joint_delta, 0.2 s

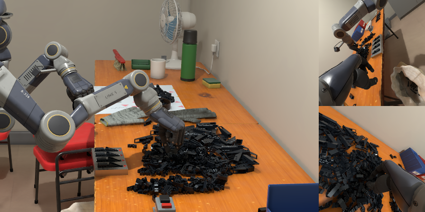R joints 11 55 -51 67 11 -80 52, 655 -107 803, 2 0 -100, 96 -28 2, 0, tips 15 36 124, 16 58 125, 6 44 69, -10 41 61, -21 40 55. L joints 19 7 -12 130 39 -102 -53, 379 130 843, 26 -1 -97, -46 88 -14, 9, tips 15 -30 125, 15 -64 126, 6 -44 74, -10 -40 66, -21 -39 60. Torso joints 480. Base. Camera 413 -1566 1377, 13 95 -28, 99 -12 4

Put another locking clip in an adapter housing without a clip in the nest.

R575472484583592534357500t501504499i501497499m500500500r500499500l500500500 L500499500500500501499501t500499500i500500500m500501499r500500499l500499501 B500500500
